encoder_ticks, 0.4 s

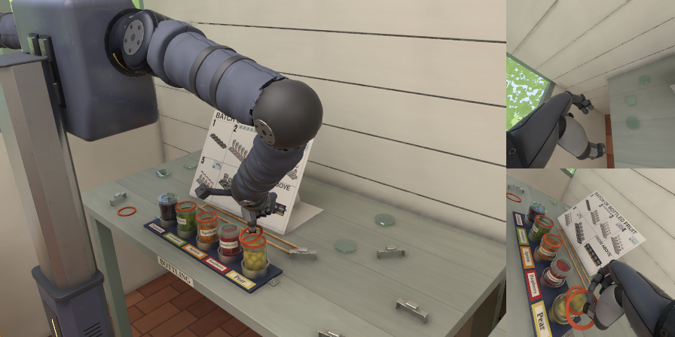R joints -25 81 -45 129 -44 -20 88, 254 -246 130, 13 11 -99, 76 63 17, 0, tips 18 37 106, 19 52 108, 6 45 62, -10 43 56, -22 42 51. L joints 86 109 -100 131 49 -56 62, 370 471 322, 0 0 -100, -91 -42 0, 67, tips 15 -6 124, 24 -87 125, 7 -87 125, -10 -40 66, -21 -39 60. Torso joints 920. Base. Camera -391 -964 700, 62 68 -40, 72 -69 -6
1768,2969,1540,3514,1551,1820,3044,0,18,37,106,19,52,108,6,45,62,-10,43,56,-22,42,51,3025,3283,905,3543,2603,1405,2748,67,15,-6,124,24,-87,125,7,-87,125,-10,-40,66,-21,-39,60,920,0,0,2048

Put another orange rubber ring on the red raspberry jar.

1978,2801,1371,3531,1845,1731,2665,0,19,45,102,21,45,104,6,45,63,-10,43,56,-21,41,51,3025,3283,904,3543,2603,1406,2748,67,15,-6,124,24,-88,125,6,-87,125,-10,-40,66,-21,-39,60,920,0,0,2048
